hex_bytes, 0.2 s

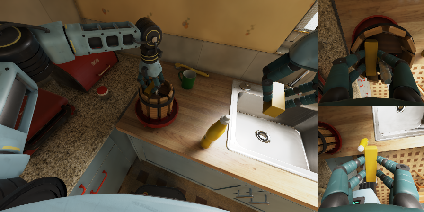R 267 212 189, 0 100 1, 87 0 -49, 19, tips 18 -18 130, 19 18 130, -19 18 130, -19 -18 130. L -34 395 400, -1 100 1, 89 1 -46, 19, tips 19 18 131, 19 -18 130, -19 -18 130, -19 18 130. Base. Head 7 53. Camera 1487, 0 80 59, 100 0 0

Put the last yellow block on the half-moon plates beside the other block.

8137657EA800800800F4E800800800800800800800800800800800800800800800800800800F448008CD8588006B88F08006C68D580093E8C4800800800800800
